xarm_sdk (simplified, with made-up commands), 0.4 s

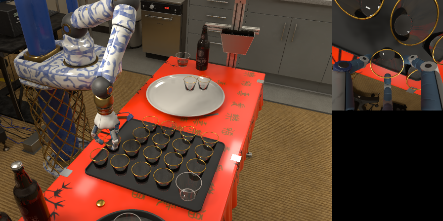R 362 -280 57, 0 0 -100, -5 -100 0, 62, tips 0 -46 146, 35 23 146, -26 15 146. Base. Camera 913 -1038 865, -31 75 -58, 92 38 1
arm.set_servo_cartesian([361.7, -280.3, 57.1, 179.9, 0.0, -3.1])
arm.set_gripper_position(373)
arm.move_thumb(0.0, -45.6, 146.1)
arm.move_index(35.5, 23.1, 146.1)
arm.move_middle(-25.7, 15.0, 145.8)
base.move(0.0, 0.0, 0.0)

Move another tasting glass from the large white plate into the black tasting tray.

arm.set_servo_cartesian([361.9, -280.3, 63.8, 179.8, 0.1, -3.0])
arm.set_gripper_position(605)
arm.move_thumb(0.0, -61.4, 146.1)
arm.move_index(50.9, 30.0, 146.1)
arm.move_middle(-50.2, 29.2, 145.9)
